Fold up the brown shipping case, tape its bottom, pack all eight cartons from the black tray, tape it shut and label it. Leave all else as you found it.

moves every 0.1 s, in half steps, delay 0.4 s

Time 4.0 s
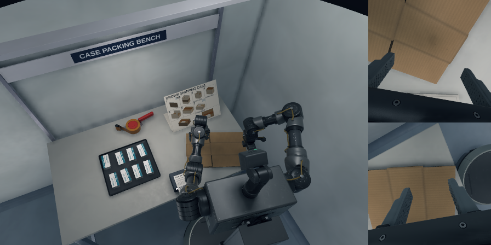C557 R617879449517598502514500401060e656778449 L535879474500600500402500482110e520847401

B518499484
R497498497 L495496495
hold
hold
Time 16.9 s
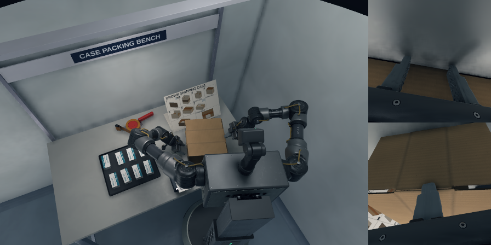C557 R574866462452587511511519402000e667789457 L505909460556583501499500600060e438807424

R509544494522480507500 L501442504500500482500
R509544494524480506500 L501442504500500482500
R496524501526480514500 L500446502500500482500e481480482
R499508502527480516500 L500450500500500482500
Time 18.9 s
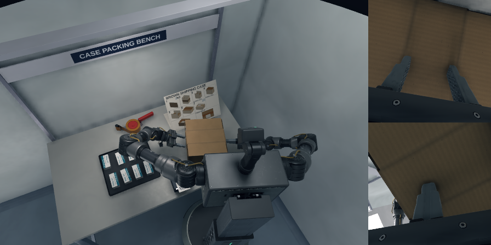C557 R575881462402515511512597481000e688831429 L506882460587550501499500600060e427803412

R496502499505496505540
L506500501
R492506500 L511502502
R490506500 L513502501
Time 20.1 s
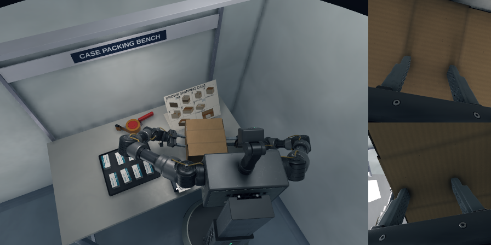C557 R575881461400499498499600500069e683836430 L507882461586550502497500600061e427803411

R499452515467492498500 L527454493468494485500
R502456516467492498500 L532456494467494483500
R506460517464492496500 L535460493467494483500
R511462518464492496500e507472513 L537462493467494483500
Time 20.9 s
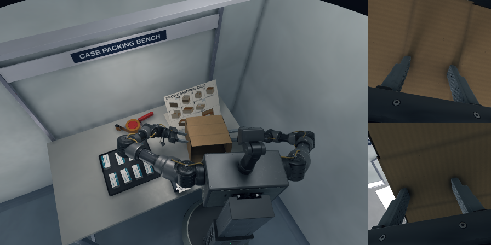C557 R578867466401500490503594467069e687826434 L511867460592539498489533594061e425802409

R522484513468492494500 L551482492469490483500
R522486513467492492500 L550486494471490482500
R524490513467492492500 L552488493470488480500
R524496513467492492500 L550492494470488480500
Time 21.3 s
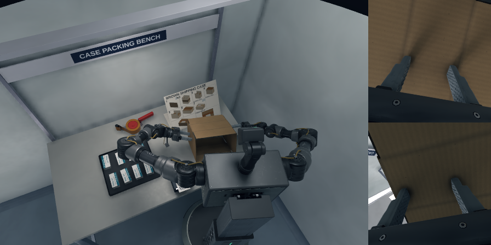C557 R583862469401500485507586449069e689823434 L516862460595530498485552584061e425805408

R521502511467492492500 L550496492470488480500
R519504512467492492500 L550500492471486482500
R519508510467492492500 L548504492471486482500
R517512510469492489500 L546508493471486482500
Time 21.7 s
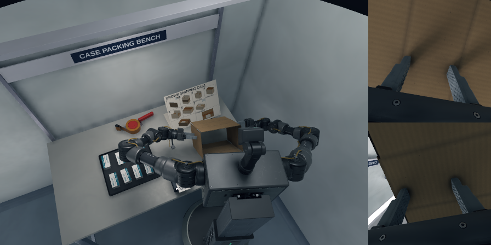C557 R590859472402500480514571431069e690820435 L524860459598520503483571569061e426811406

R516516508469492489500 L544512493471484482500
R515518509469492489500 L541514492471484482500
R512522507468490487500 L537518493471484482500
R508524506468490487500 L534522496471484482500
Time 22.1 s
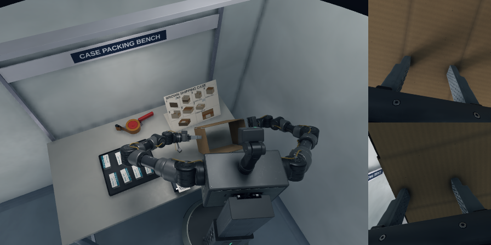C557 R598860476404499474522550417070e689820437 L533861458599511512485587548061e428820403

R503530505468492487500 L530526495473482482500e523546486
R499534504470492487500 L525528494473482482500
R495538505470490487500 L521532493471482482500
R491538504470490487500 L517532494473484484500
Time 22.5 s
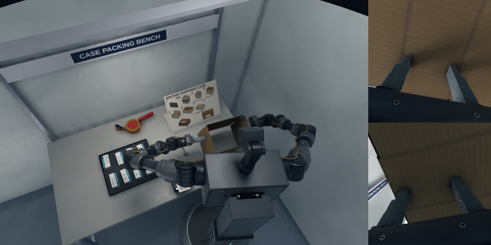C557 R603864478405499468530529409070e683820440 L539865456597505524489596526061e431829400

R490530502481494490500 L512526497483490490500
R491522498 L511516502494496493500
R491520496 L509510502
R492520494 L511510502
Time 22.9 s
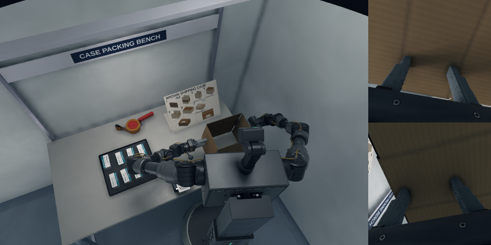C557 R604871480407499463537507407070e673823445 L542872455593502536496600505061e435837395

R493518496 L509508504
hold
hold
hold
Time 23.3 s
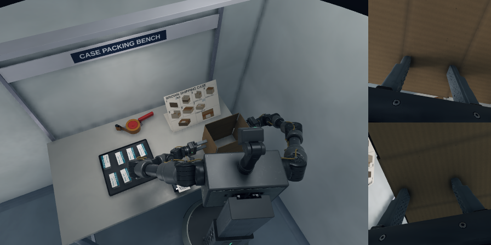C557 R604874480408499461539501408070e670825445 L542876454592501539499600499061e436839394

hold
R502504501 L504500501
R518498508 L500500498
R544474520 L493500496
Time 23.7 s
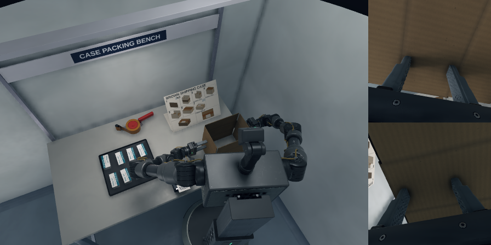C557 R604876480408500461539501408070e669825445 L543877454592500539500600500060e437840394

R561448528 L484498496
R550422521 L482494492
R529402509 L477492491
R513390501 L472488486
R504392501 L467482483
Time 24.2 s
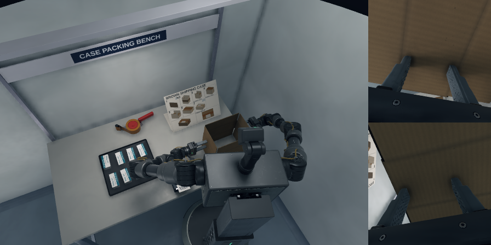C557 R608874482408500461539500408070e670824446 L542877454592500539500600500060e436840393

R500392502 L470476485
R499390502 L472470488
R499390502 L480464493
R500390500 L486458495e479468497
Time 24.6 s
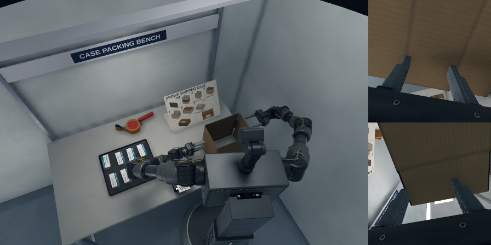C557 R616853485408500461539500408070e684808445 L537875452592500539500600500060e431836390

R502392500 L493456496
R502396500 L497456497
R500436500 L500472498
R500476500
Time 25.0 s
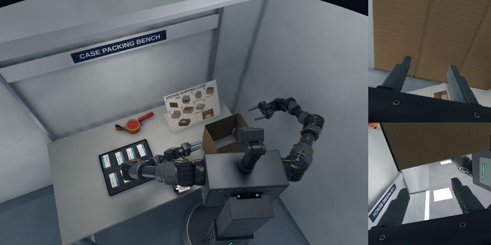C557 R615833486408501461539500408070e690800443 L532869450592500539500600500060e428831387

R500498502498500500500
hold
hold
hold
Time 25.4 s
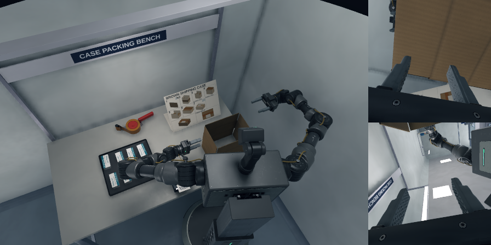C557 R615813485408501461539500408070e695793441 L531861449592500539500600500060e424826387

B499500500
B491500500
B476500500
B462500495
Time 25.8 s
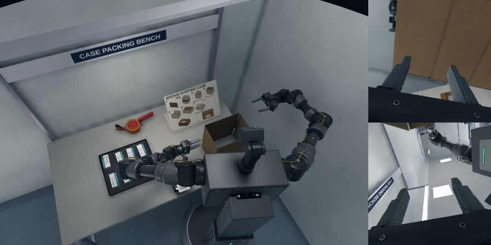C557 R615813486408500461539500408070e695793441 L531861449592500539500600500060e425826387

B453501489
B451502489
B455502491
B467502495
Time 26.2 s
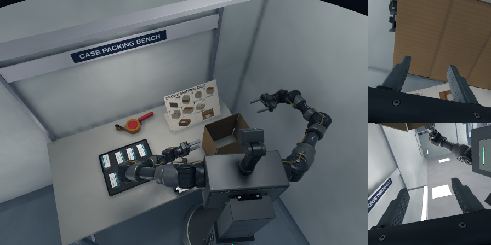C557 R613814482409500459541499409070e694793434 L529862443592500540500600499060e424826375

B483501496
hold
hold
hold
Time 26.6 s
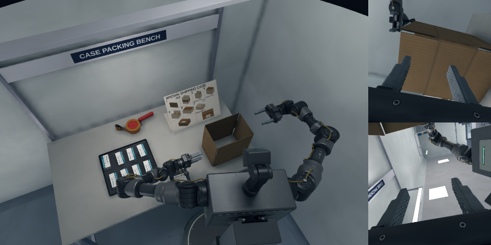C557 R617812460408500461539500408070e696793416 L532861423592500539500600500060e426826361

hold
hold
hold
hold
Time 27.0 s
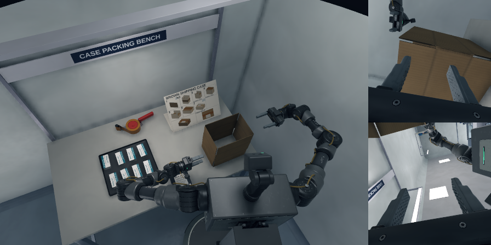C557 R618813457408500462538500408070e697793411 L533861420592500538500600500060e427826358

hold
hold
hold
R497504503504500491526 L501492506508502515536 B500500500
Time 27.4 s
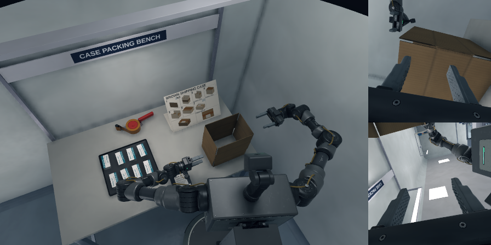C557 R617813456408500461539500408070e697793411 L533861420592500538500600500060e426826358

R495512512508500482500 L506486515515504527500
R496514516509500477500 L507482519520504532500
R498514515509500477500 L506482517521504534500
R497510513509500477500 L504482516519506535500
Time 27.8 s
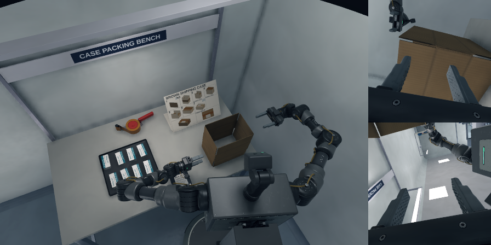C557 R617813456408501461539500408070e697792412 L533861420592501538499600500060e426825358

R497510511511500477500 L501482514519506535500
R497512513511500477500 L502482516519506535500
R498512515509500477500 L502480518518508533500
R496514517509500477500 L505478521516512533500
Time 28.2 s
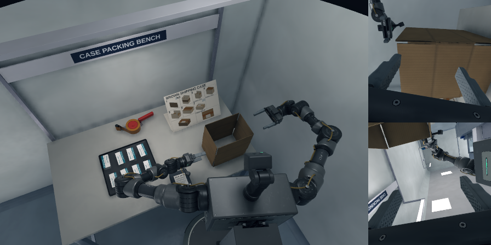C557 R616816460409517462539499408096e694782415 L534857424591517537476596514096e424818363

R496516517509500477500 L505476521516514533500
R496514516511500477500 L503476520516514533500
R498512515511500477500 L502478518516514533500
R498512515509500477500 L502478518516514533500
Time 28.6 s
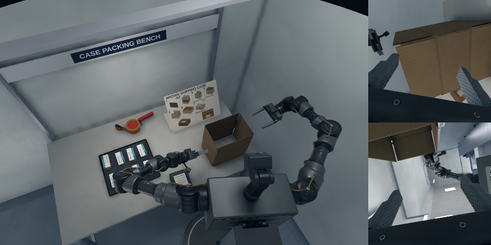C557 R616818462413534464539500408096e689774418 L535854427587534536455585528096e424812369

R499512515509500477500 L500478518516514533500e519456551
R499512515509500477500 L500478518514516534500e521454552
R499512515511500477500 L500480518512520532500e525454553
R499512515511500477500 L502478516512522530500e529454553
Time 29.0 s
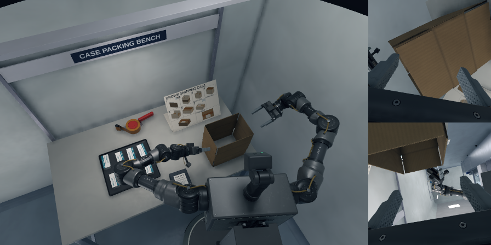C557 R615821465419548466539500408096e685768419 L535850431582548533442571541096e426807375

R499512515509500477500 L502478516512522530500e531450552
R498512517509500479500 L502478518512522532500
R498514517509500479500 L503476520512522532500
R498514517509500477500 L503474520510522531500
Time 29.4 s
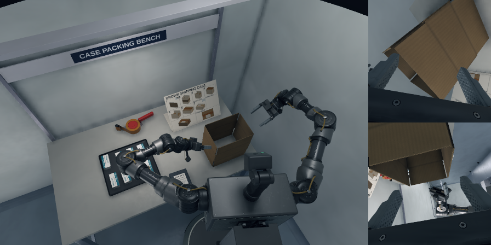C557 R615824469428563470539500408096e680762421 L535845435572562529434551555096e430798386

R500514516509500477500 L502476516508522531500
R499508515511500477500 L501478514507524529500
R501508512511500477500 L501480514505526528500
R501508512509500477500 L502480516505528528500
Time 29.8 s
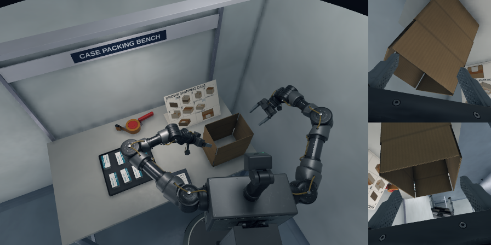C557 R615827472440576475539500408096e671755423 L536840439560576524435528571096e439785399

R499508515509500477500 L502480516505528528500
R500510516509500477500e461496510 L502480516505528530500
R499508515509500479500e466502511 L500480516505524528500e556436525
R500506508507498486500e477502508 L500484510502516518500e536450512
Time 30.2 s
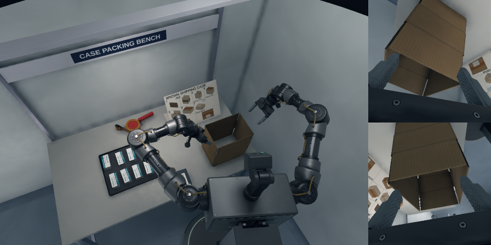C557 R615829475452586480539500408096e666752424 L536836442549585519443514581096e446777405

hold
R500500500
hold
hold
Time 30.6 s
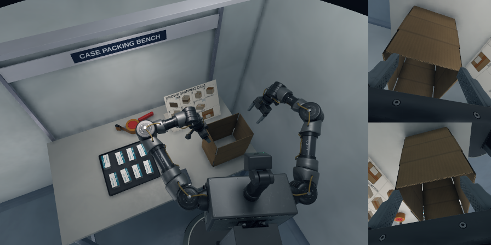C557 R615831478466593486539500408096e659750426 L536832445534593514459502591096e457766412

R496534493500502500500 L507536502
R490568484500504500500 L515570502500502500500
R487586482 L523586501500504500500
R486578487500504500500 L526578504
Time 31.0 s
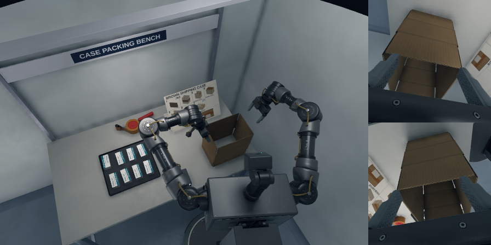C557 R615831479469594487539500408096e657750426 L536831445531594513461500592096e459763412

R480550486 L526550504
R472518486 L529518507
R465498484 L535498510
R463500482 L540498511
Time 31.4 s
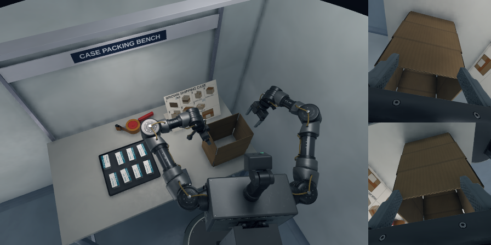C557 R613844476468594487538500407096e661760428 L540844446532594512463500593096e462774416

R458506481 L547506517e542500519
R454514482 L552514520e552504520
R453524483499498502500 L553524522e548512519
R452532481 L548530521
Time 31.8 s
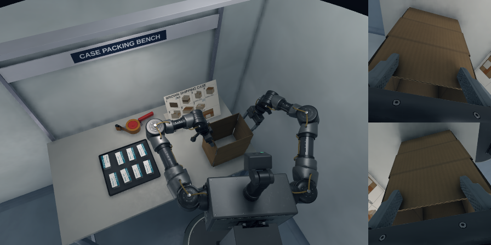C557 R608848474469594488537500407096e660761429 L545849448532594512463500593096e467776418

R458536481 L539532517
R468536485 L530532515
R477536489500498500500 L521534511
R484534492 L516534508502498500500
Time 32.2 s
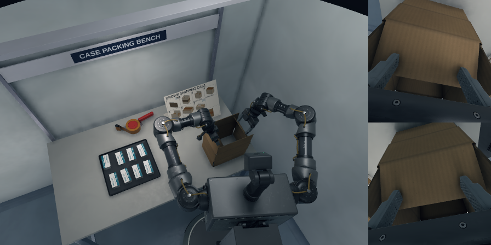C557 R598852470468594488537500407096e656764430 L556852452531594512463500593096e479778423

R488530495500498500500 L509530504500498500500
R492526494500498500500e488510503 L507526502
R495524495500498498500 L505526503499498502500
R495524497501498496500 L502526501499498504500
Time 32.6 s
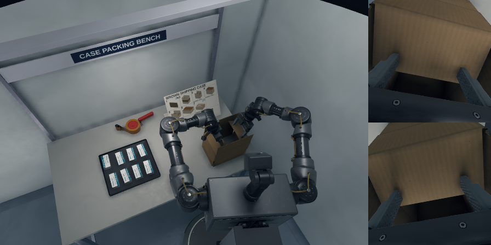C557 R593858468468594488537500407096e654768431 L561858454531594512463500593096e483781424

R498518499 L502518501
hold
hold
hold
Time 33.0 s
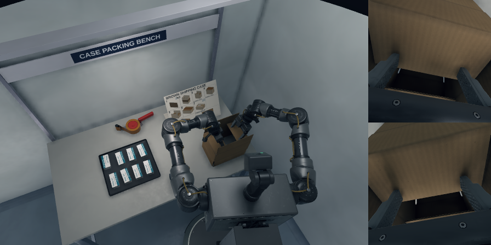C557 R591863467470594488538500408096e651770432 L562863455530594512462500593096e486785425

R507528502504502493500 L493528498496500509500
R514550507506502484500 L486552493492500518500
R530562513508502475500 L470564487490500525500
R542556521512500472500 L457556484490500525500
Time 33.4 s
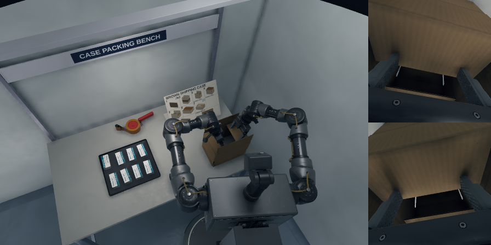C557 R591865466471595488539500408096e650771432 L563865455529595512462500592096e487785425

R546544522511500479500 L448544482491500521500e515506502
R544532518507500486500e503524503 L454530480494500516500
R534518512504500493500 L465518484
R523510509 L477512489
